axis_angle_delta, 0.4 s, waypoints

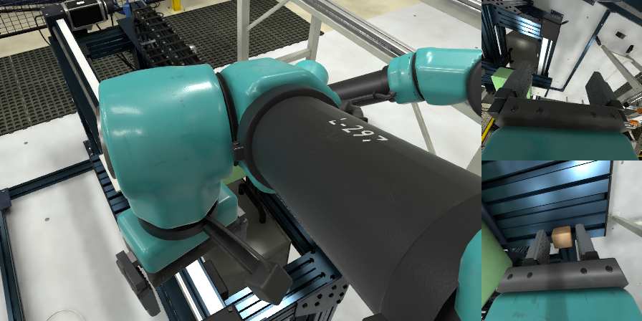R 841 -188 29, 25 -4 -97, -16 -99 0, 46. L 535 276 327, 0 0 -100, 0 100 0, 94. Camera 347 358 695, 54 -43 -72, -63 -78 0

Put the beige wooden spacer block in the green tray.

right position: 0.2 -0.1 -0.6
left position: 0.0 0.0 0.0
